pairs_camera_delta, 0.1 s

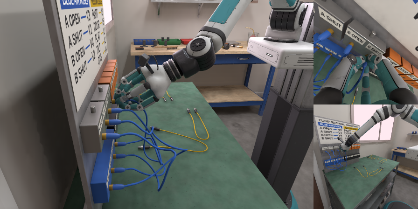R -100 -13 573, -87 48 13, 5 -19 98, 8, tips 0 -10 146, 10 -3 146, 7 9 146, -8 12 147, -13 -5 146. Base. Camera 520, 1 -90 -45

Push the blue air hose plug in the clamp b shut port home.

position x=-4 y=+0 z=+1 rotation rx=+0.0 ry=+0.0 rz=-0.1 grip=+3 thumb thumb_x=+0 thumb_y=+19 thumb_z=-13 index index_x=-26 index_y=+9 index_z=-21 middle middle_x=-17 middle_y=-23 middle_z=-21 ring ring_x=+17 ring_y=-24 ring_z=-21 little little_x=+26 little_y=+11 little_z=-20 | base forward=+0 left=+0 turn_left=+0.0
